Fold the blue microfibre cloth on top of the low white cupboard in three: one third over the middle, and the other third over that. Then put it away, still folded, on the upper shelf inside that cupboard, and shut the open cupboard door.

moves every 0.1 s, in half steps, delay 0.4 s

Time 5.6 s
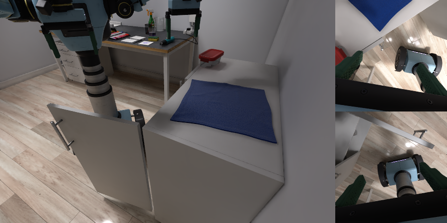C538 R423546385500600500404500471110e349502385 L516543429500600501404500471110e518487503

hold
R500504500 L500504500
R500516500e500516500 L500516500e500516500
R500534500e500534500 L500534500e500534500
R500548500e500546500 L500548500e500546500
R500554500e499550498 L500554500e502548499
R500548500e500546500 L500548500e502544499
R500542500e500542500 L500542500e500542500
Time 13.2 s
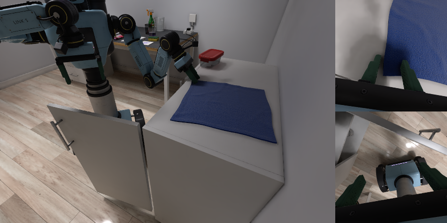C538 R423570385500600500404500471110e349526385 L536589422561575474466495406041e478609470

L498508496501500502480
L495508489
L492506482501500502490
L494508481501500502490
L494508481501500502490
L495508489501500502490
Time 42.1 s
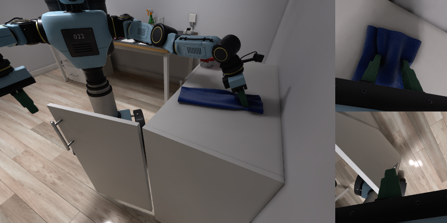C538 R392579351520598499427514433000e315539382 L574589374549586488476500403041e497543436

L498508501501500502490
L498510501501500502490
L497510499500500500490
L497510499500500500490
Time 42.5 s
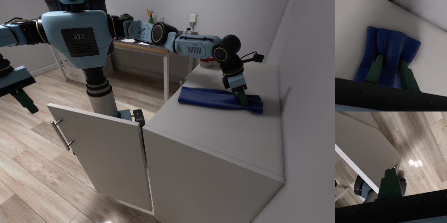C538 R392579351520598499427514433000e315539382 L574588374549586488475500403033e497542436

L497510499501500502492
L498510501501500502492
L498510501501500502494
L498510501501500502494
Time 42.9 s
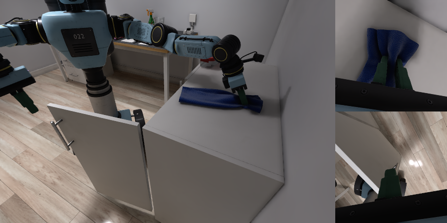C538 R392579351520598499427514433000e315539382 L574588374549586488476500403016e497543436

L498512501501500502494
hold
hold
L500486500499506498500
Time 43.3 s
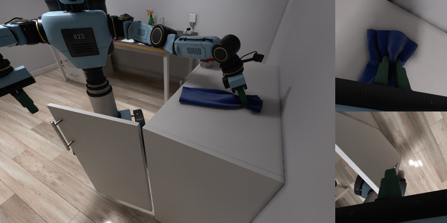C538 R392579351520598499427514433000e315539382 L574588374549586488476500403011e497544436

L496468502498510495500
L493450503496514486500
L490418507494518481500
L484394507491522475500
L471388504488524474500
L456394500488522473500
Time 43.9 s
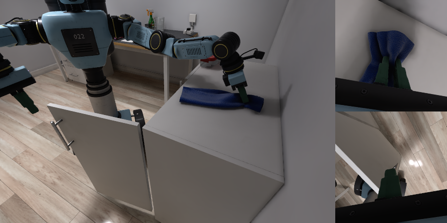C538 R392580350520598499427514433000e315539382 L574585375550585485473499404011e494551434

L446396498487518471500
L438398495485516472500
L432402496486516474500
L426408496484516474500
